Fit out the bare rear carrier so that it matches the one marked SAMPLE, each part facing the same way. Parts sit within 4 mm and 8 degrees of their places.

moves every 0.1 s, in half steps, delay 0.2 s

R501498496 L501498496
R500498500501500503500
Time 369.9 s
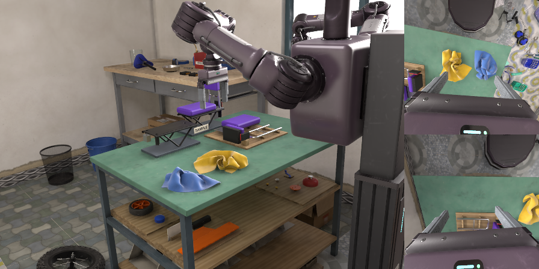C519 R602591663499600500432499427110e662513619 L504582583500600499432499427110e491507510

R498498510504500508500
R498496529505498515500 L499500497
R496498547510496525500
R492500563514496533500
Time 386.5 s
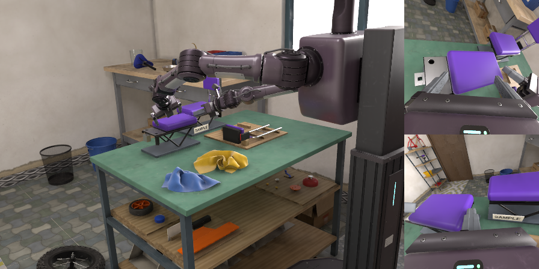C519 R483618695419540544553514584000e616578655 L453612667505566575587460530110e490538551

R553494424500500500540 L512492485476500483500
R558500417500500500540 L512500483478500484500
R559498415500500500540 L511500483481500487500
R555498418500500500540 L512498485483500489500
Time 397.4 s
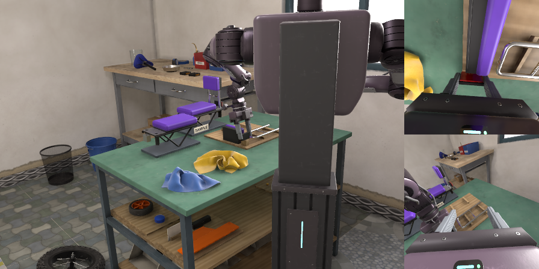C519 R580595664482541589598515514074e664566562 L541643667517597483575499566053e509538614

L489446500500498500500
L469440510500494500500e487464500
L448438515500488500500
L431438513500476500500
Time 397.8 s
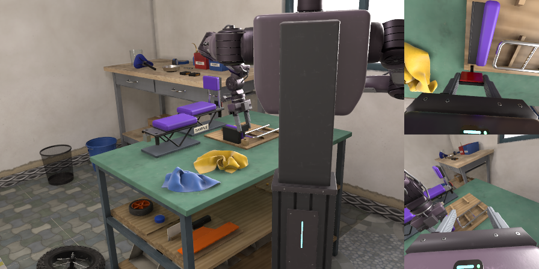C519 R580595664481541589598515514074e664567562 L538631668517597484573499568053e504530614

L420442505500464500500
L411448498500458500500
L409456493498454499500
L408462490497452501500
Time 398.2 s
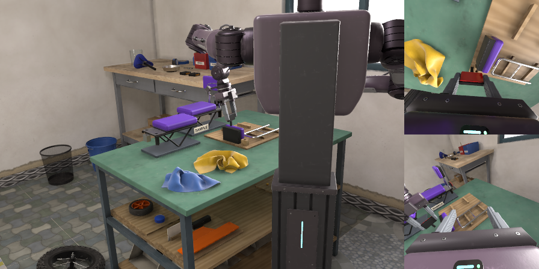C519 R580595664481541589598515514074e664567562 L520619671520597489554498584053e490523609

L409466488499452502500
L410470484500452500500
L409472482500450500500
L408476479500450500500
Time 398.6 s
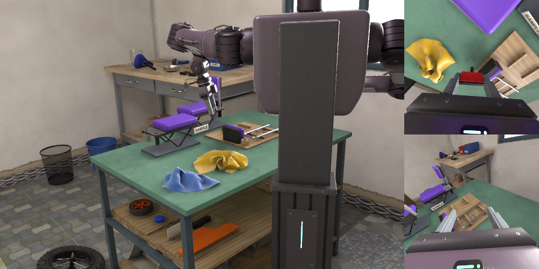C519 R580595664481541589598515514074e664567562 L499612669523597496520499598053e474522600

L406482477500452500500
L404486476500452500500
L402488477500452500500e466502460
L400492477499452502500e472500464
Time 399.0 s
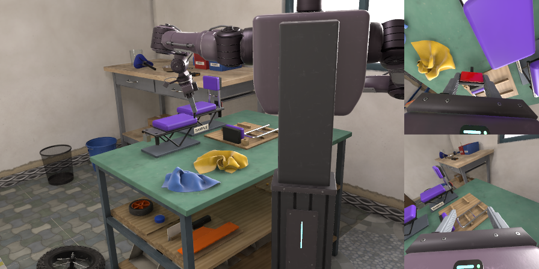C519 R580595664481541589598515514074e664567562 L478608665523597505482499598053e461523588

L401494475499454502500
L402500471500456500500
L402504471500460500500
L405512474500470500500
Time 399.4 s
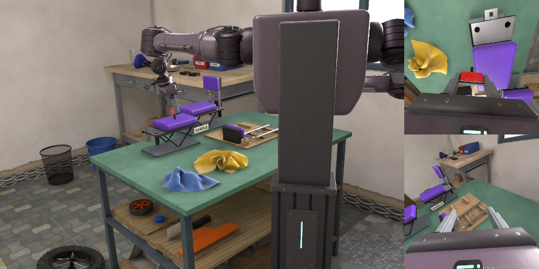C519 R580595664481541589598515514074e664566562 L455607660520597513448499586053e455524579

L408520477500480500500
L418532481
L431540484501498503500
L455538490
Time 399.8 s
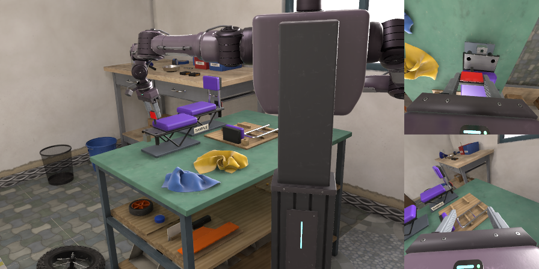C519 R580595664481541589598515514074e664566562 L435612655518597515435500576053e455526579

L480528497
L494514498
hold
hold
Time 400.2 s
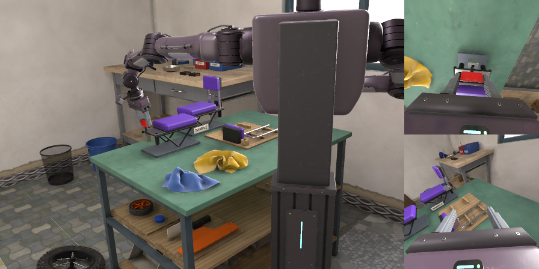C519 R580595664482541589598515514074e664566562 L428619655517597516435499576053e457529583

L503496497
hold
hold
hold
hold
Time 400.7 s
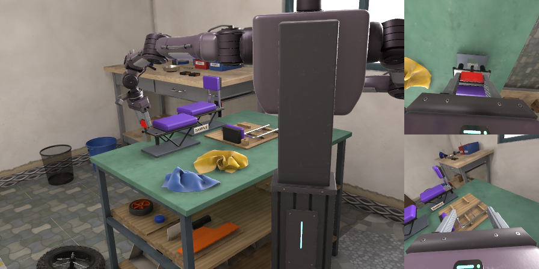C519 R580595664482541589598515514074e664566562 L428619655517597516435499576053e458529583

hold
L504496495
hold
hold
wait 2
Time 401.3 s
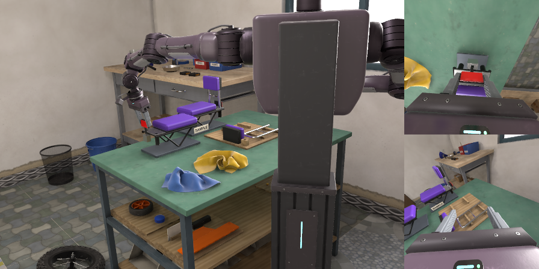C519 R580595664482541589598515514074e664566562 L428619655517597516435499576053e457529583

hold
L504504499
L504512501501502498500
L504516501
L503514497
L504506495
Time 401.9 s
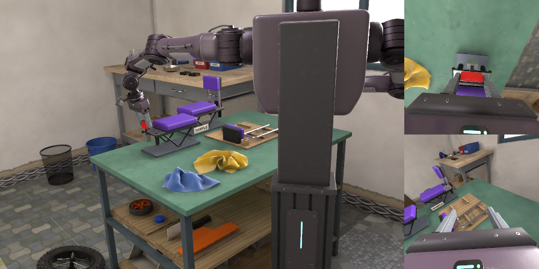C519 R580595664482541589598515514074e664566562 L428621655518597516436500577053e459530585

hold
hold
hold
L501510496
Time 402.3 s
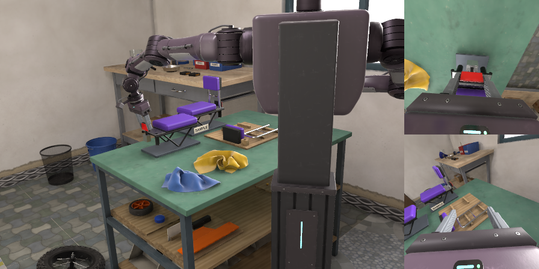C519 R580595664481541589598515514074e664566562 L428623655518597516436499577053e459531585

L501520496e508508507
L504522495e505506504
L502514494e508510507
L502508494e510510508
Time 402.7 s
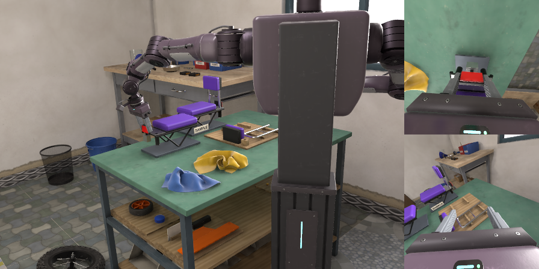C519 R580596664482541589598515514074e664567562 L428627655518597516436500577053e459532585

L503502497502500501500e506508506
L503496497
hold
hold
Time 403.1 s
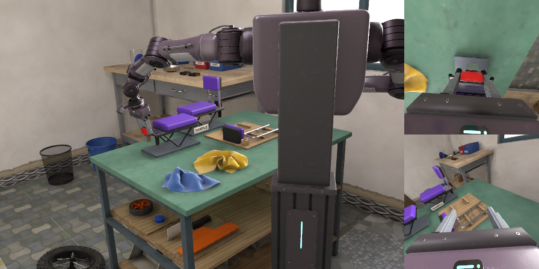C519 R580595664481541589598515514074e664566562 L428628655518597516436499577053e459532585

hold
L503496497500500500521
hold
hold
hold
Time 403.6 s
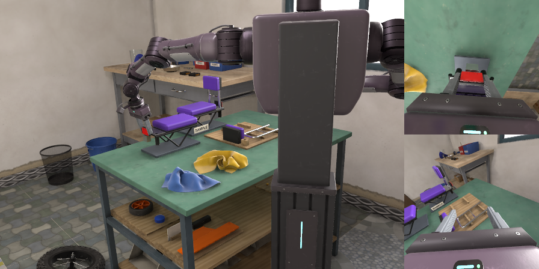C519 R580595664481541589598515514074e664566562 L428628655518597516436499577053e460533586

hold
L502498494
hold
hold
hold
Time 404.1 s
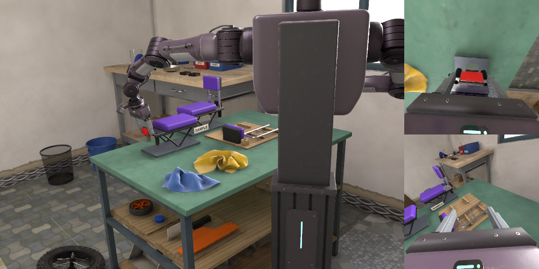C519 R580595664482541589598515514074e664566562 L428629655518597516436499577074e459533586

L500480494
L496460492
R503498499 L496442488
R507498498503500499500 L500436481
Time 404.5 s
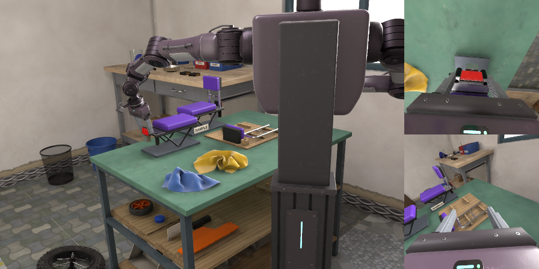C519 R580595664482541589598515514074e664566562 L427625655518597516436499577074e458531585

R525494501510500497500 L524456464501498498500
R544490503518500496500 L548480449503500499500
R554486505521500495536 L560488439
R559486508521500495500 L569488433503500499500
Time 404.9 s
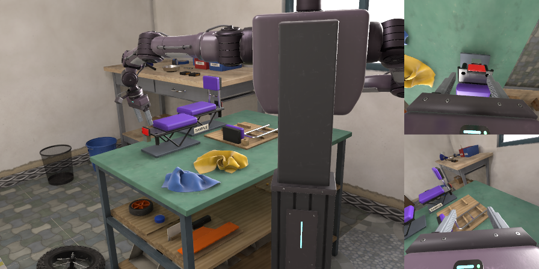C519 R584595665482537591598512514074e666565561 L430616650518597517435499576074e453527577

R562490512518500496500 L576492432
R564492512517500495500 L575496434503500499500
R564494512515500495500 L573500433
R562496510514500497500 L573500429
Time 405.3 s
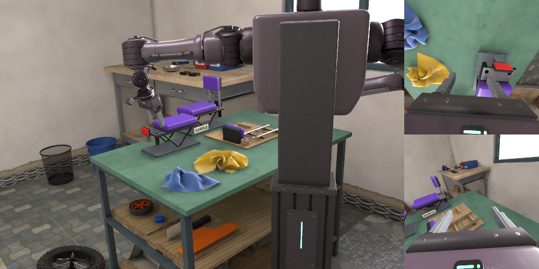C519 R599592667483522596599506516107e674561557 L447614634518596519435497576074e444530549

R563494508514500497500 L573496427501502496500
R565494509514500497500 L573496427e506518432
R563494508514500497500 L571496428503500499500
R561494507511500498500 L566496435
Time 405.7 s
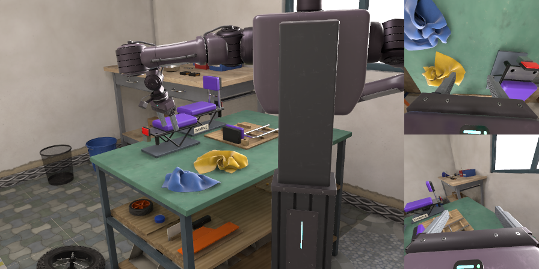C519 R612591670484513598599501516110e679560553 L463614618519596520436497576074e444533532

R551496506510500497500 L554498445
R535496504509500499500 L537498462
R520498503 L521498478
hold
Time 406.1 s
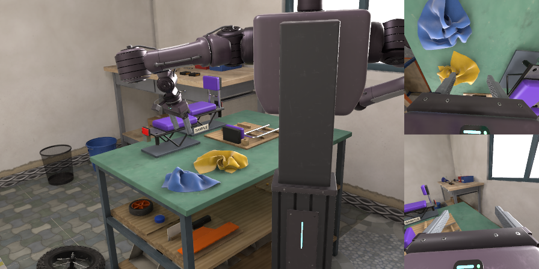C519 R623591672484506598599498517110e681559550 L474614607519596522435496576074e446534522

L503500497501500498500
hold
L501498496
B500499502
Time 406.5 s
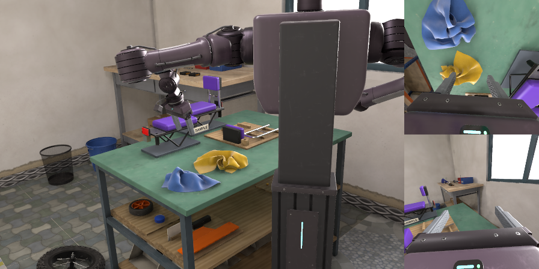C519 R624591672484505599599498516110e682559550 L475614606520596522435496576074e447534519

B501498509
B503495518
B505493528
B506491537
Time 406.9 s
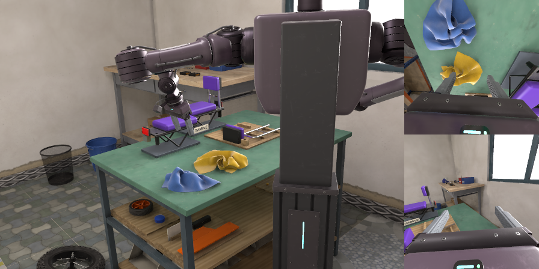C519 R622591673482505598598498518110e682559551 L474614604519596522434496575074e447534518

B507489546
B508486554
B509485561
B510484566
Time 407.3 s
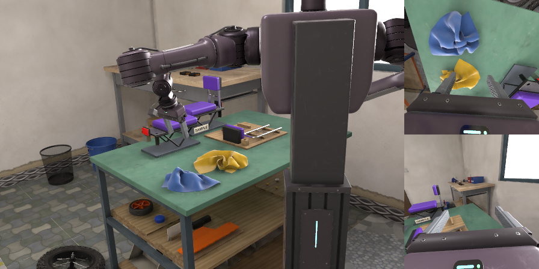C519 R603591681468505595595498532110e680559570 L467614591516596524424496565074e453534502

B511483571
B512481575
B512481578
B512481578
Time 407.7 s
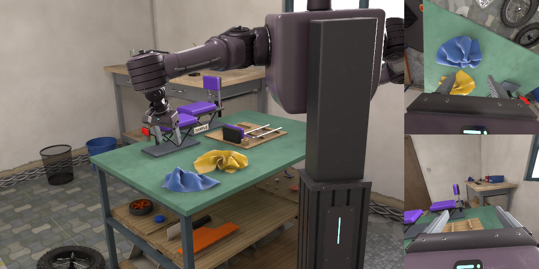C519 R573591688448505585585498552110e672559596 L460614570510596527412496546074e466534480

B512481579
B512481578
B512481576
B511482572
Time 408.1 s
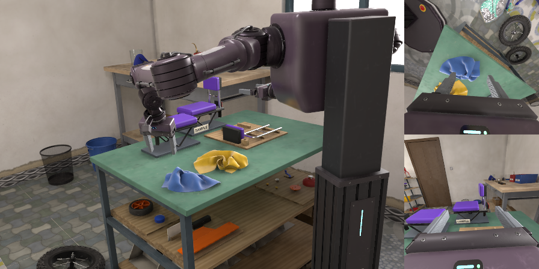C519 R539591687429505570570498571110e658559622 L458614546503596529403496524074e485534459

B510484567
B510485562
B509486555
B507488548
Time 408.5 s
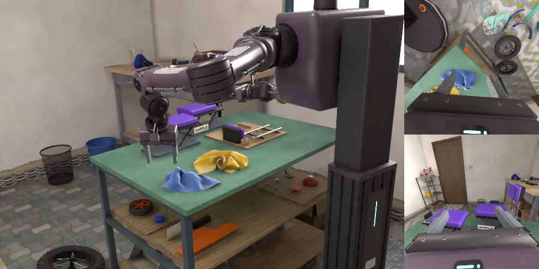C519 R511591680416505554554498584110e640559641 L460614525497596529400496503074e506534446

B506490539
R504498499502500501500 B504492531
R504498499 B503495521
B502498511
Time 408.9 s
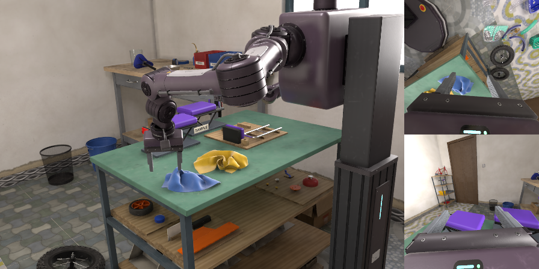C519 R495591673410505543543498590110e628559650 L464614513494596529401496490074e519534440

hold
hold
hold
hold
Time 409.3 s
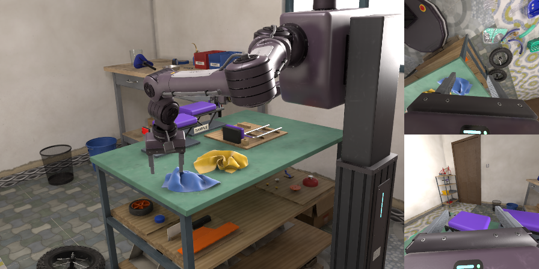C519 R492591671409504541541497591110e626559651 L465614511493596528401496488074e521534439

R515500512501496492500
R527504527502492484500
R540510536505488474500
R549518535507484462500
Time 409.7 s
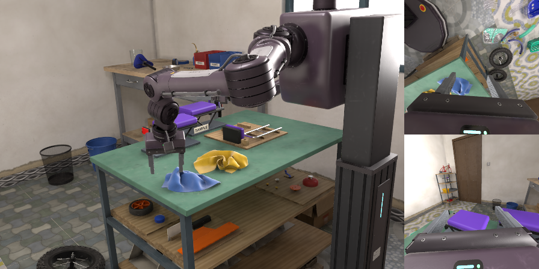C519 R495591674408510538538494592110e629556653 L465614511493596528401496488074e521534439

R553526530506482455500
R553532524506480455500
R552534521506480455500
R551536518506480453500
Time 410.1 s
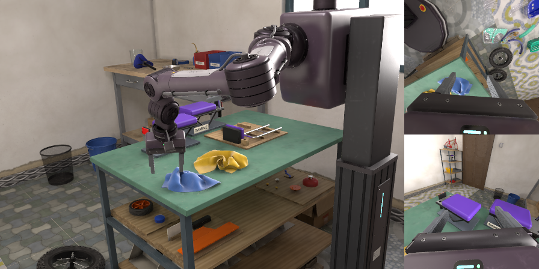C519 R505597681411536527521480596110e639544656 L465614511493596528401496488074e521534439

R550538514506480453500
R552540510506480453500
R551540506506480453500
R549540505506480453500
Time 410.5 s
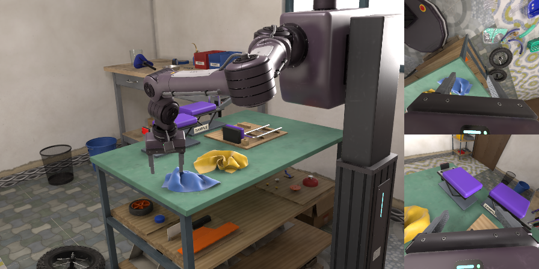C519 R516605684425564517498472596110e639536658 L465614511493596528401496488074e521534439

R549542505506480453500
R549544505506480453500
R549542505506480453500
R550540503506480455500e432474501
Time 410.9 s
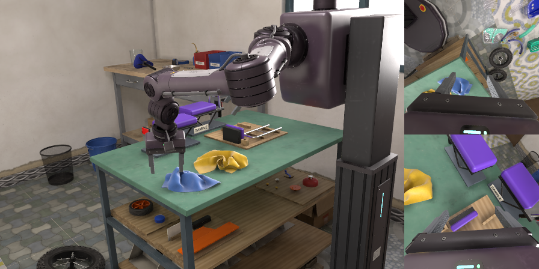C519 R525613685446584512476472593110e633532659 L465614511493596528401496488074e521534439

R548540503507480456500e430480494
R548542503508482454500
R547544500506482453500
R547546500508480454500
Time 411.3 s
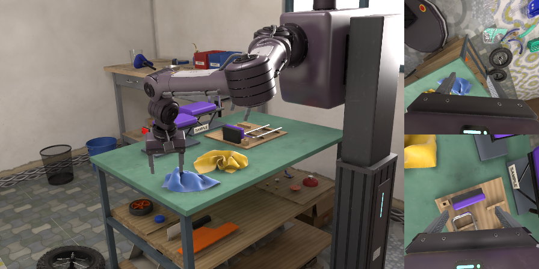C519 R537624686481598510451481585110e616527658 L465614511493596528401496488074e521534439

R544548501507480456500
R540546500505484462500
R530542500505490474500
R518534502502494488500
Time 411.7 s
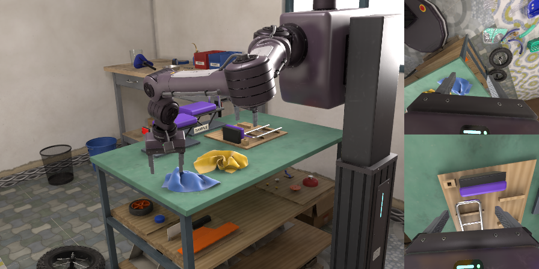C519 R546635687511598514436496577110e599530653 L465614511493596528401496488074e521534439

R512518502
R506504500
hold
hold
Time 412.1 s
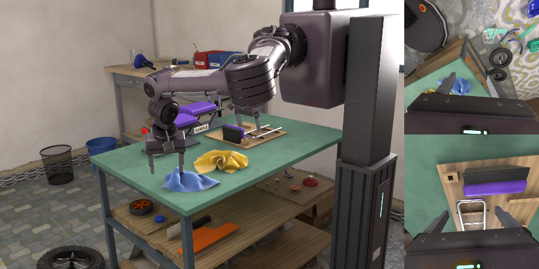C519 R548639687516597515434499575110e595533651 L465614511493596528401496488074e521534439

hold
hold
R503500499
hold
R503500499
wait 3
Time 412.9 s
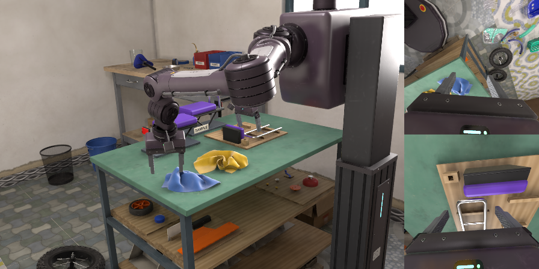C519 R548640687516597516434499575110e595534651 L465614511493596528401496488074e521534439

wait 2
R504512501
R505528504
R509538505
R510540508502500501500
R509538505
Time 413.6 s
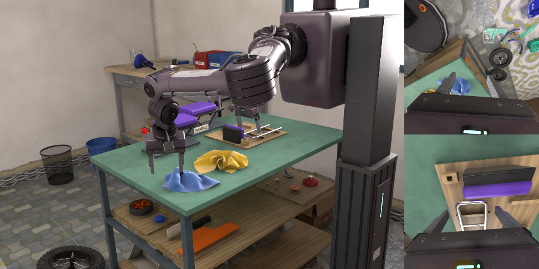C519 R549644688516597515434499575110e594537649 L465614511493596528401496488074e521534439

R509530503
R506516502
hold
hold
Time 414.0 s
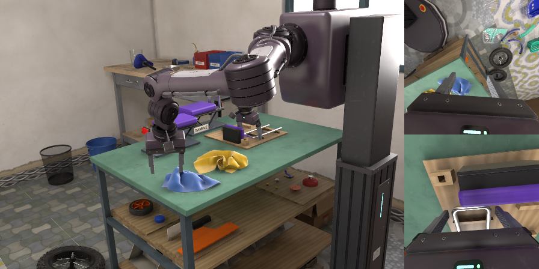C519 R550652689516597516434499575110e593542648 L465614511493596528401496488074e521534439

R503498499500500500469
hold
hold
hold
hold
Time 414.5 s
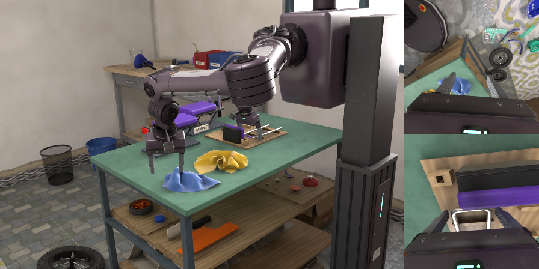C519 R550652689516597516434499575109e592542648 L465614511493596528401496488074e521534439

hold
hold
hold
R503484499
R503466499
